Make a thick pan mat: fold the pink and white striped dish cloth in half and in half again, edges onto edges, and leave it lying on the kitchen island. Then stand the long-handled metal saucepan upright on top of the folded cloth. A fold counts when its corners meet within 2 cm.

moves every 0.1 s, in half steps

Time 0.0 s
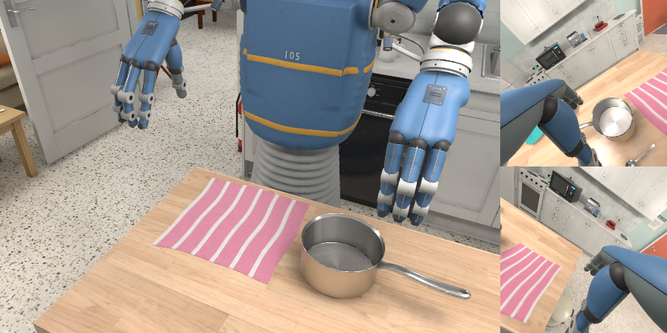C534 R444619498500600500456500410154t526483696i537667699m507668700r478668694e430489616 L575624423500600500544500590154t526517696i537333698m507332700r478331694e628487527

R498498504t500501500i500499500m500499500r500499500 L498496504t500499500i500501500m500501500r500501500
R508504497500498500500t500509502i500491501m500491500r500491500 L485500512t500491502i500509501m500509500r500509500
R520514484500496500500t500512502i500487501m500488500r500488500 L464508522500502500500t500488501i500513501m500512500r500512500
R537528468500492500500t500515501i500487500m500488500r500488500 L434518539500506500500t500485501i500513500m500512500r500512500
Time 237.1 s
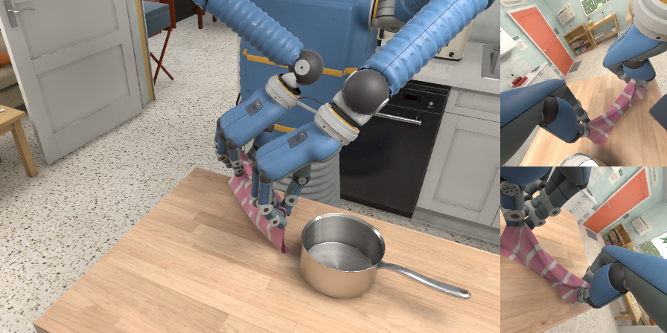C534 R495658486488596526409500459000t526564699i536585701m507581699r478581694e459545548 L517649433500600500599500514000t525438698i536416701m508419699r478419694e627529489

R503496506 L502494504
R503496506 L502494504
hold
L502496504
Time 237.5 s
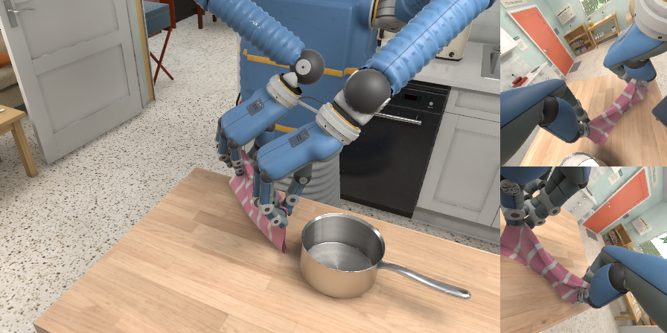C534 R496658486488596526409500459000t526564699i536585701m507581699r478581694e459545548 L518649433499600500599501515000t525438698i536416701m508419699r478419694e628529489

R500496502
hold
hold
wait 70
R496502502 L498502504
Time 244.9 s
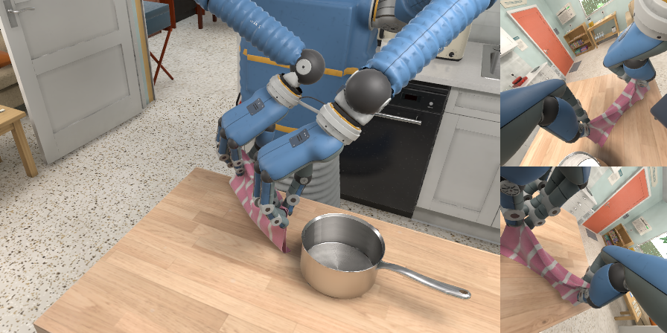C534 R496658486488596526409500459000t526564699i536585701m507581699r478581694e459545548 L518649433500600500599501514000t525438698i536416701m508419699r478419694e628529489

R494508503 L496508504500502498500
R490516501 L492518503
R488522501 L488524501
R486524499 L484524500
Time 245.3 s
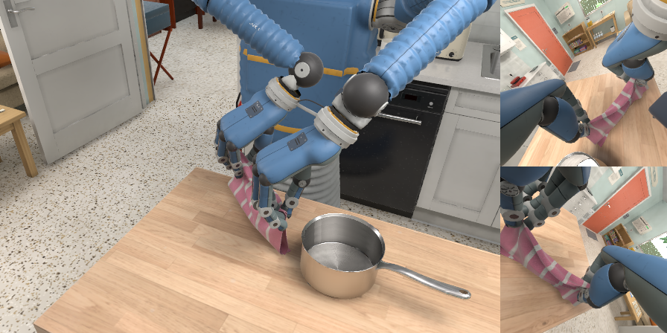C534 R495660486488596526409500459000t526564699i536585701m507581699r478581694e459546548 L517651433500600500599500514000t525438698i536416701m508419699r478419694e626530488

R486526499500500500500 L482524498
R484524498e499532490 L478522498
R482522498e497532490 L476518497
R482516498 L477514496
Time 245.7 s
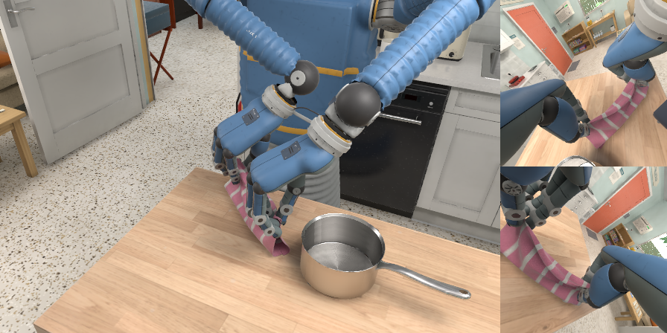C534 R493665485488596527409500459000t526564699i536585701m507581699r478581694e458549547 L514656432501600500599499514000t525438698i536416701m508419699r478419694e623533486

R484512500 L482510498
R490506501500500500500
hold
hold
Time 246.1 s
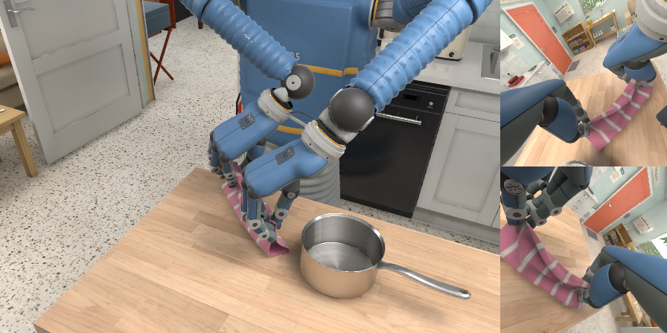C534 R491667485488596527409500459000t526564699i536585701m507581699r478581694e457550547 L512657431501600500599499514000t525438698i536416701m508419699r478419694e621534485

hold
hold
hold
R496498502 L496496504
L496496504
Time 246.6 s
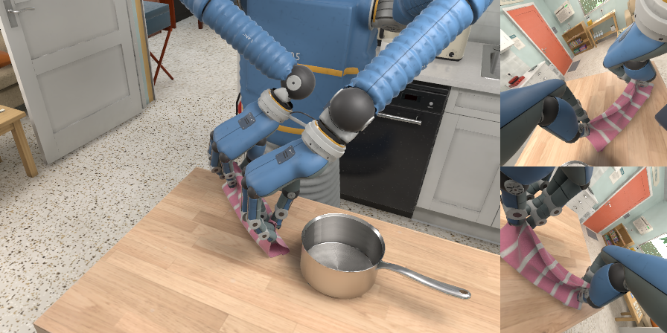C534 R491667485488596527409500459000t526564699i536585701m507581699r478581694e457550547 L512657431500600500599500514000t525438698i536416701m508419699r478419694e621534485

R496498502
hold
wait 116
R500492504 L502492504
R502486504 L507486505
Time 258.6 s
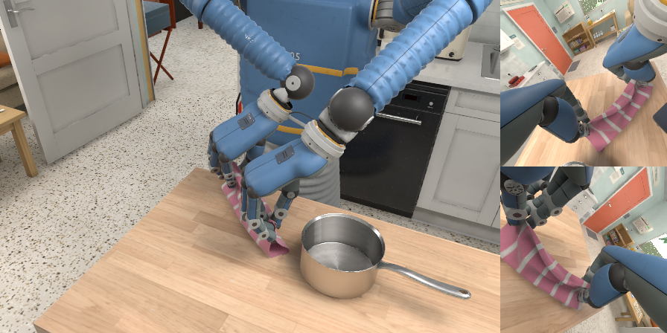C534 R490667484488596527409500459000t526564699i536585701m507581699r478581694e457550547 L512657431500600500599500514000t525438698i536416701m508419699r478419694e621534485

R507478505 L511478507
R509472505 L515472508
R509470507 L517468508
R507468505e504498500 L517468506502500500500
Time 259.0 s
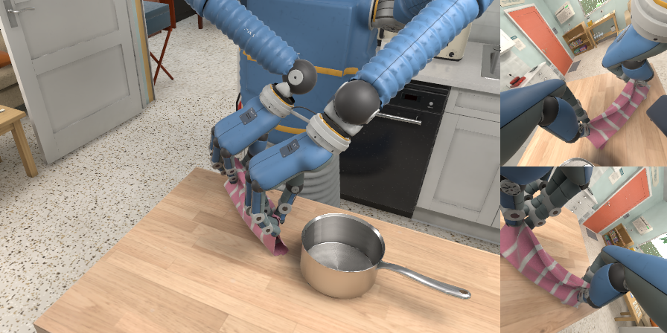C534 R492663485488596527409500459000t526564699i536585701m507581699r478581694e458548547 L514654432500600499599500514000t525438698i536416701m508419699r478419694e623532487

R505466506e502498500 L515466507
R505468506 L511466505
R502472504500502500500 L507468505500500500500
R503478506 L505476506
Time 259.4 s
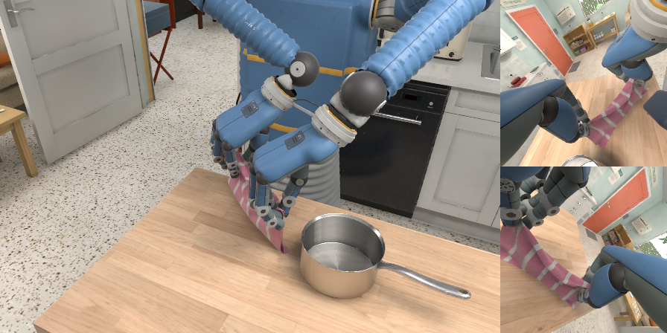C534 R493659485488596527409500459000t526564699i536585701m507581699r478581694e458546548 L516649432500600500599500514000t525438698i536416701m508419699r478419694e626530488

R500486504 L503486506
R500492504500500500500
hold
hold
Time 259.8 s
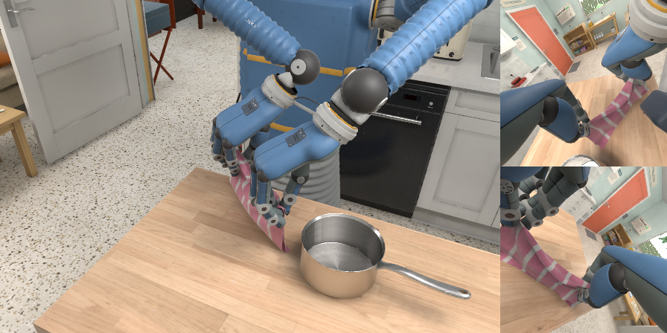C534 R493657485488596527408500460000t526564699i536585701m507581699r478581694e458545548 L516648432500600500599500514000t525438698i536416701m508419699r478419694e626529488

hold
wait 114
R498502504 L500500504
R498508504 L498506504
R494512503 L494512503
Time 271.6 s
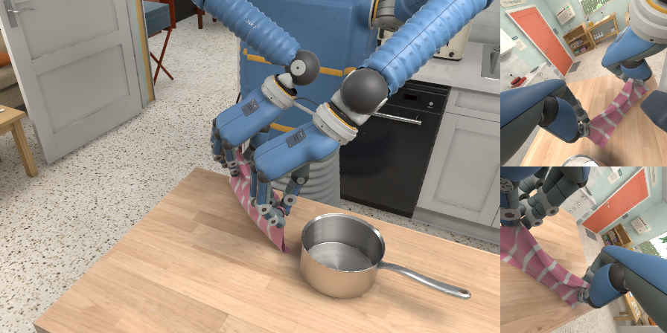C534 R493658485488596527408500460000t526564699i536585701m507581699r478581694e458545548 L516649432500600500599500514000t525438698i536416701m508419699r478419694e626529488

R488514499 L488514501
R479512496 L480512498
R475510495 L476510497
R476514497e488524497 L476512497
